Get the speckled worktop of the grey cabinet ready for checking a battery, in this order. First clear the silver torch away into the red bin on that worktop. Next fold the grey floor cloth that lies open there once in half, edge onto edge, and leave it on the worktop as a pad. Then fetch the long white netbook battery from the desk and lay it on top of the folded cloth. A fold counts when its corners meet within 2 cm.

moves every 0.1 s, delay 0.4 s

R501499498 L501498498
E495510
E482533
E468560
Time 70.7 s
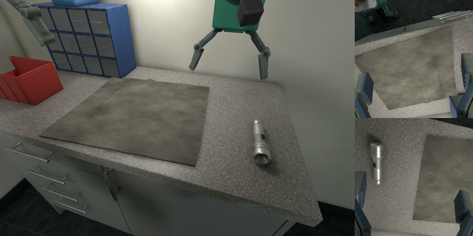C538 R524536333500600500405500531116e559469256 L429521332500600500405500531116e364496287 E518538

E460573
E465564
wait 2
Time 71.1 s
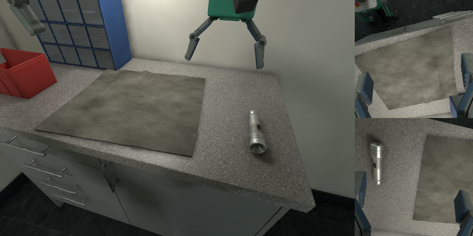C545 R518534335500600500403500525116e558466260 L423519328500600500403500525116e360493280 E515545

hold
hold
hold
hold
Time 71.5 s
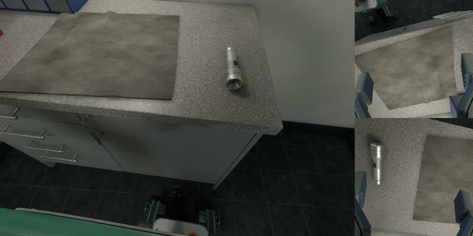C557 R505530340500600500401500514116e554462270 L412514322500600500401500514116e355489266 E508557

hold
R506500497500498500500 L505500502500500500495
R512501495500495500492 L511503506500500500483
R521503493500491500500 L521506512
R529506491500488500484 L529509517501500500468
R537509489500485501500 L536511521
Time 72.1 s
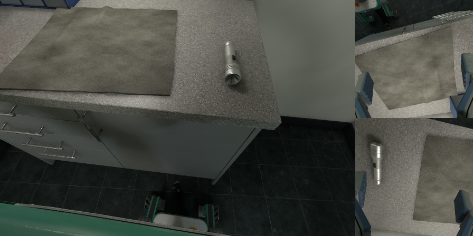C558 R506530340500600500401500512116e554462270 L412515322500600500401500513116e356489266 E508557

R542509488500483500488 L540513523500499500491
R543509487500482500500 L543514523e529488529
R543510487500482500491 L544515522e530491530
R542510487500481500500 L544515520e532492528
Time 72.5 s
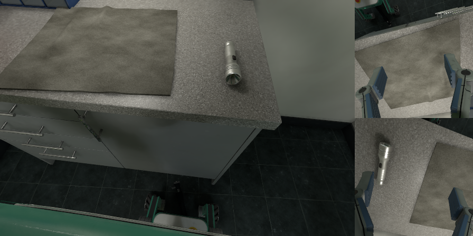C558 R517533337500600500400500495100e565458268 L423519329500600500401500513084e363482273 E508557

R542510486500481500492 L545515518e534493526
R542510486500482499500 L545515515501499499500e535495526
R542509487500482499491 L546516512e535497525
R542509487500482500500 L546517509e536499523
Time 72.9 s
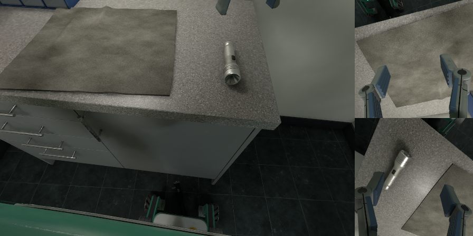C558 R535538332499600500406499467083e581456264 L441526339499600499401500512076e377477285 E508557

R542510486500482500492 L547518506e537501522
R543510486500482500500 L548519504501499500500e538502521
R542510487500482499492 L547519503e539503520
R542511487500482499500 L547519502e540506518
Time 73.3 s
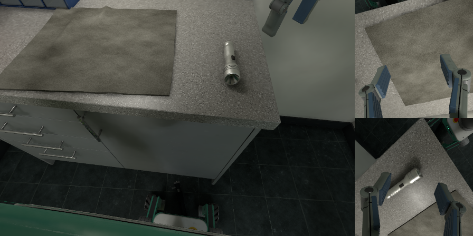C558 R553543327500600500418500443067e598458260 L460534345500600499401500512076e392474295 E508557

R541510487500482500491 L547520502e541508517
R542510487500482500500 L547520502e542510516
R541509487500482499494 L546519502501499499500e543511515
R536509488500484499500 L546520502e543514513
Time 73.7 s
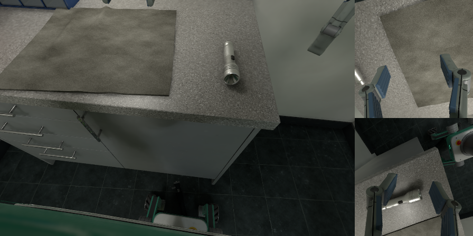C558 R571548321500600500437500422051e614462254 L480543347499600500401499511076e409475304 E508557

R530507490500486499500 L546520502e544516511
R521504493500490499500 L545520502e545519509
R512501495500494499500 L544519503e545521508
R504500497500497499500 L544519503e546524506
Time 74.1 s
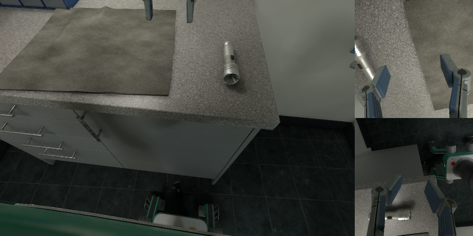C558 R588553317499600501460500409037e629470247 L500552349499600500400499510076e427480310 E508557

R500499499500499500497 L543519503501499499500e546526503
R498498499 L539518502
L533514501
L523509500
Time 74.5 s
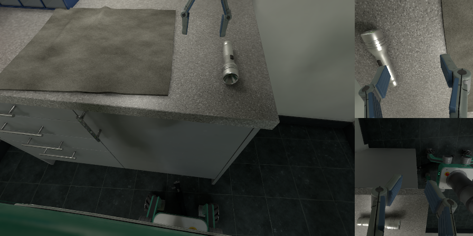C558 R595555315500600501470500405037e633473243 L520561351499600500400499510076e446488313 E508557

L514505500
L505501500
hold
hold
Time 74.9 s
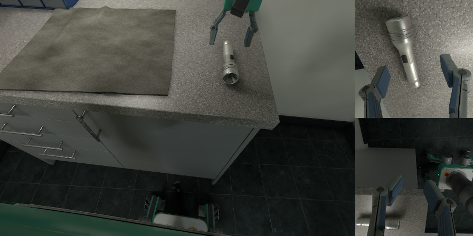C558 R594554315499600500470500405034e633473243 L535568351499600500400499509076e461496312 E508557

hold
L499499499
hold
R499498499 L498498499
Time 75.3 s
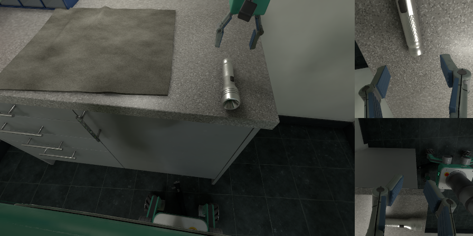C558 R594554315499600500470500405034e633473243 L537569352500600500400500509076e462497312 E508557

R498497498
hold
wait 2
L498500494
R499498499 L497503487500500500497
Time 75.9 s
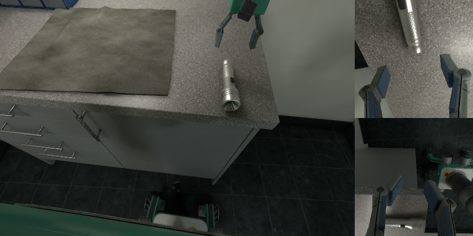C558 R594554314499600500470500405034e633473243 L537569352500600500400500509076e462497312 E508557

L495506478
L494509470e493493500
L494512466500500500495e493494500
L495516466
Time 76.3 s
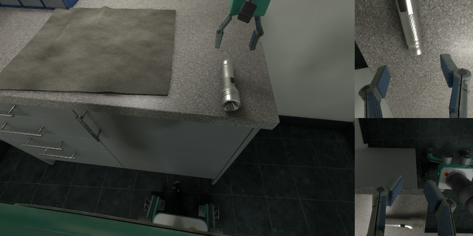C558 R594554314499600500470500405034e633473243 L536570349500600500400500509076e462496312 E508557

L496518473
L497519481
L498518490
L498516497499501500460
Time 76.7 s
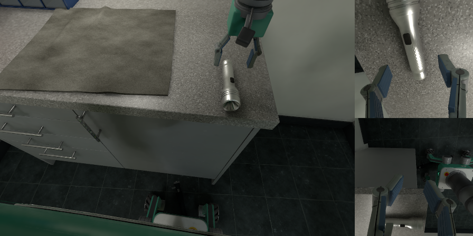C558 R594554314499600500470500405034e633473243 L535576336500600501400500509071e458492311 E508557

L498512499499500500460
L499507499500500499460
L499502499500500499467
L498500499500500500500
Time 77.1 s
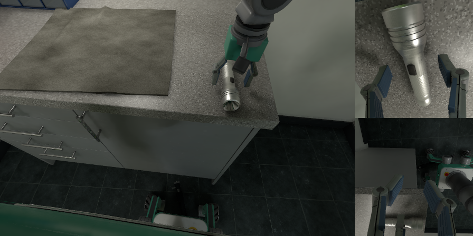C558 R594554314499600500470500405034e633473243 L534584331499600500400499510058e459493311 E508557

hold
hold
L498494499
L498487499500501500500e499500501
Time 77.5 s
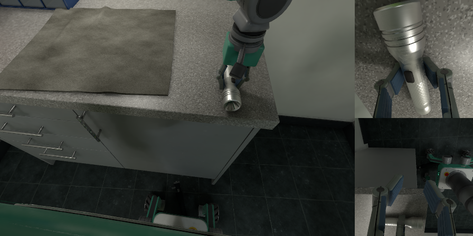C558 R594554314499600500470500405034e633473243 L534586331500600500400500509025e460494312 E508557

L499475499500503500500e496495499
L499465499500505500500e495490497
L499458499500509500500e494488496
L499455499500513500500e494489496
L499455499500516500500e495491496
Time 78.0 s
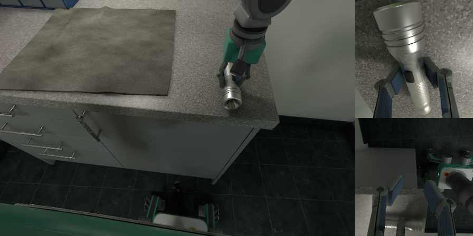C558 R594554314499600500470500405034e633473243 L534581331500600500401500511025e458492311 E508557

L499458499500518500500
L499462499500516500500
L498468499500513500500
L498476499500510500500
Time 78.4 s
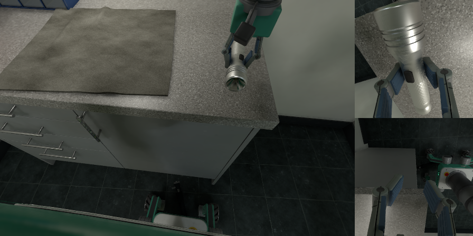C558 R594554314499600500470500405034e633473243 L534563331500600500404500529025e454486309 E508557

L499484499500507500500
L499492499
hold
hold
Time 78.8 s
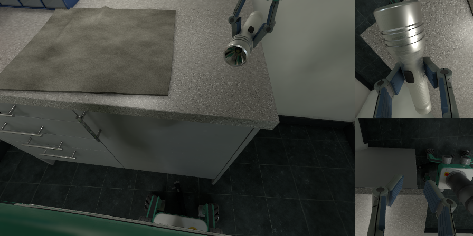C558 R594554314499600500470500405034e633473243 L534550331500600500413500548025e453482307 E508557

hold
hold
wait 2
L499497498
hold
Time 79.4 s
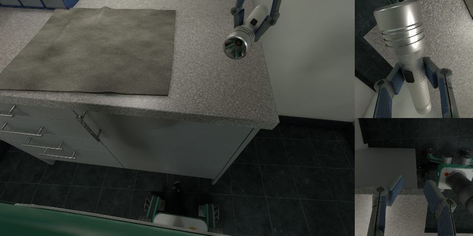C558 R594554314499600500470500405034e633473243 L534548331500600500414500551025e453482307 E508557

hold
L498498499
hold
B498499500
B493497499
B485494497
B477491495
B469488494
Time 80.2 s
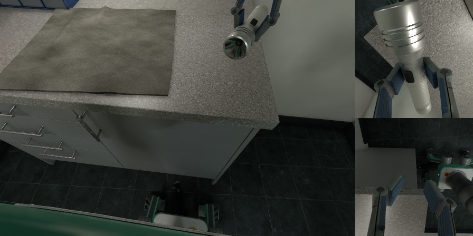C558 R594554314499600500470500405034e633473243 L534548331500600500414500551025e453482307 E508557

B461485492
B455483491
B449481490
B444479489
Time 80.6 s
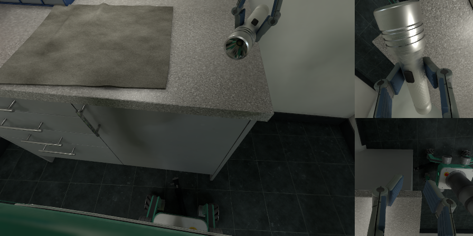C558 R595554314500600500470500405034e635473242 L535548331500600500414500551025e454482306 E508557

B440478488
B437477488
B435476487
B434475487
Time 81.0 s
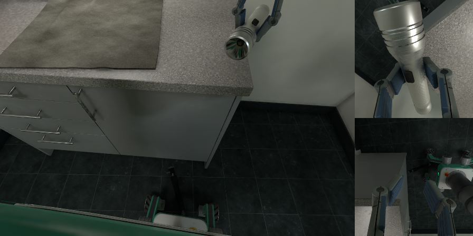C558 R595554314499600500470500405034e634473242 L535548331500600500414500551025e453482306 E508557

B434475487
B435475487
B437476487
B440477488
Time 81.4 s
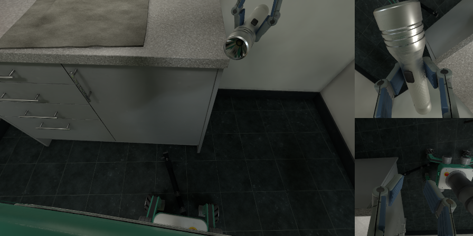C558 R594554314499600500470500405034e633473243 L534548331500600500414500551025e453482307 E508557

B444479489
B449481490
B454483491
B461485492
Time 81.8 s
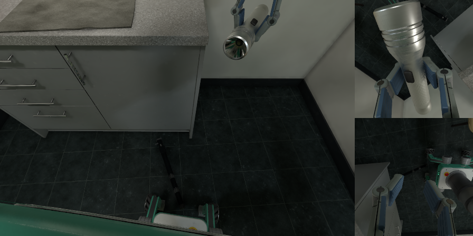C557 R594554315499600501470500405034e633473244 L534548331500600500414500551025e452482307 E508557

B468488494
B475491495
B483493496
B492496498
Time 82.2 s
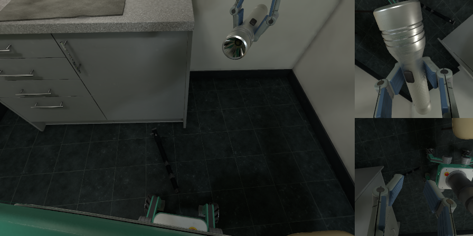C557 R594554315499600501470500405034e632473244 L534548331500600500414500551025e452482308 E508557

B498502500
B500512503
B499524505
B498536507
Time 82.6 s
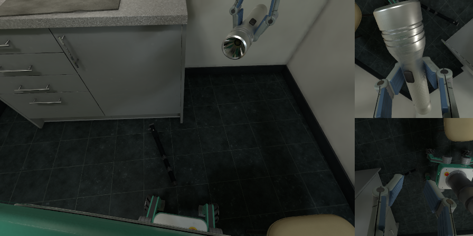C557 R594554315499600501470501405034e632473245 L533548332500600501414500551025e451482308 E508557

B498547509
B497554510
B496560511
B496563513
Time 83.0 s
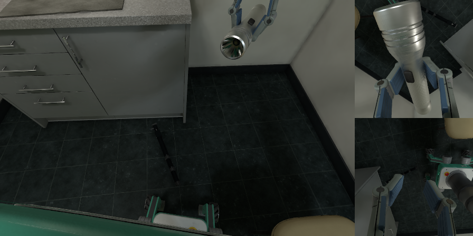C557 R592555315499600500470500405034e628472245 L532548331499600500414499551025e447481308 E508557

B496565513
R502499499500500500500 B495564513
B496561512
B496556511
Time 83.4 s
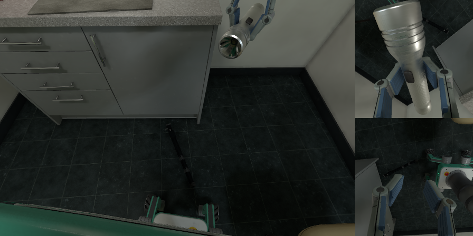C557 R593554315500600500470500405034e631472244 L532548331500600500414500551025e449481307 E508557

B497550510
L502498498500500501500 B497541509
B498530506
B499518504
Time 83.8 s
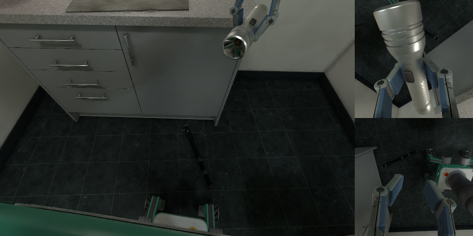C558 R595554314500600500470500405034e634473243 L534548331500600500414500551025e453482307 E508557

B501508502
L506499499 B504503501
B511503501
B519507503
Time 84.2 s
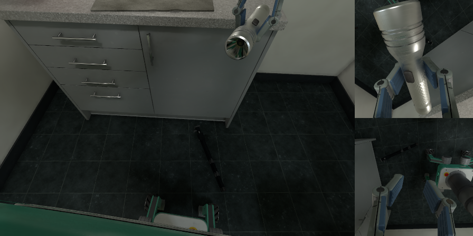C558 R596554314500600500470500405034e636473243 L535548331500600500414500551025e456482307 E508557

B527511504
B533515505
B540517506
B546518507
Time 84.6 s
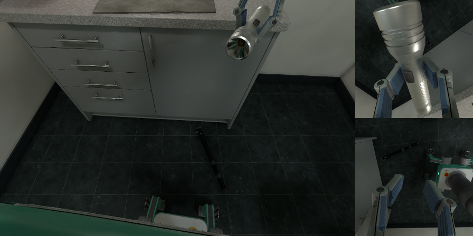C557 R595554315499600501470500405034e632473244 L535548331499600501414499551025e453482308 E508557

L498498499 B552519508
B556521509
B559523510
B562524510
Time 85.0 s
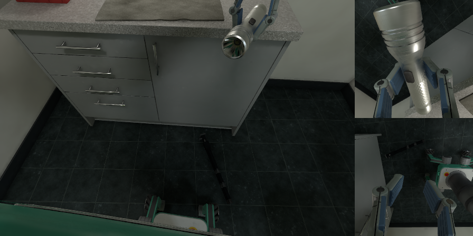C557 R594554315500600500470500405034e632473245 L533548332500600500414500551025e452482308 E508557

B565525510
B566526511
B566527511
B566526510
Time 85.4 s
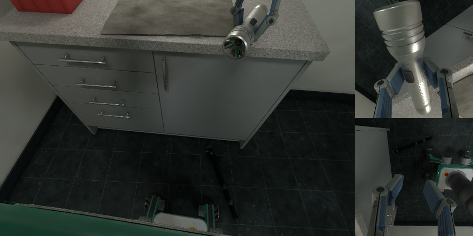C557 R594554315500600500470500405034e632473244 L534548331499600500414499551025e452482307 E508557

B565525510
B562524510
B559523510
B555522509
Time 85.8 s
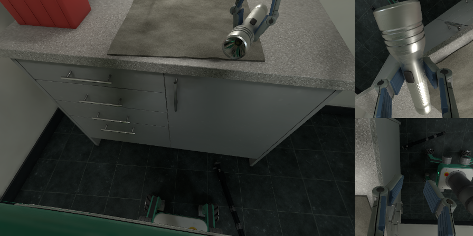C558 R594554315500600500470500405034e633473244 L534548331500600500414500551025e452482307 E508557

B550520508
B545518507
B539515506
B532513505
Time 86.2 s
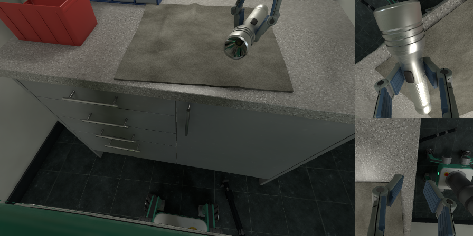C558 R594554314500600500470500405034e633473243 L534548331500600500414500551025e453482306 E508557

B525510504
B518507503
B510503502
hold
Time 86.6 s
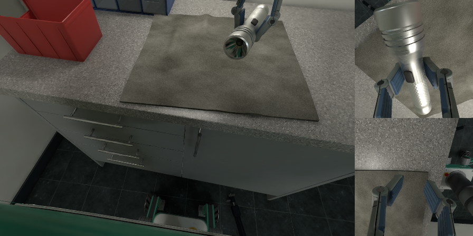C558 R595554314500600500470500405034e634473242 L534548331500600500414500551025e454482306 E508557

hold
hold
hold
hold
